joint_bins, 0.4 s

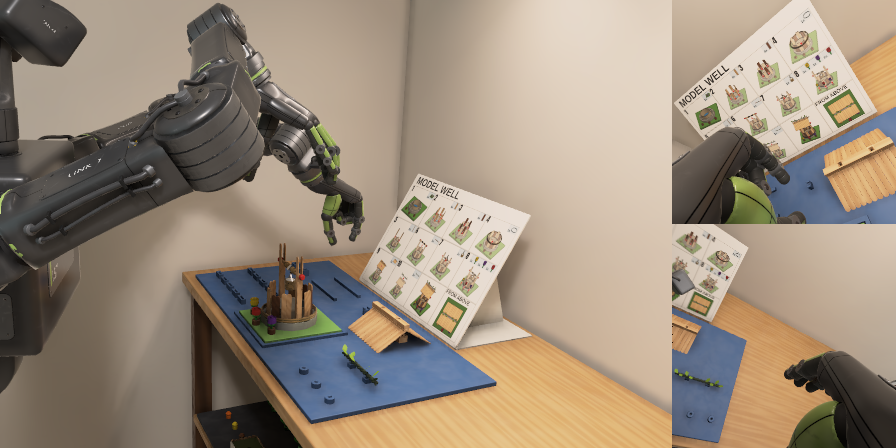R joints 117 15 -73 99 -97 106 -99, 427 8 392, 0 0 -100, 100 0 0, 96, tips 15 -12 123, 21 106 124, 4 106 125, -13 107 122, -28 104 102. L joints 111 54 -108 101 63 -75 75, 564 311 207, 5 3 -100, -91 -41 -5, 17, tips 15 -24 124, 15 -69 125, 6 -43 74, -10 -40 66, -22 -40 59. Torso joints 403. Base. Camera 329 -1023 601, 16 95 -26, 99 -15 4

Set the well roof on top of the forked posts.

127 129 127 130 127 127 130 255 128 128 128 128 128 128 128 128 128 128 128 128 128 128 128 104 96 128 80 127 160 110 45 128 128 128 128 128 128 128 128 128 128 128 128 128 128 128 131 128 128 128
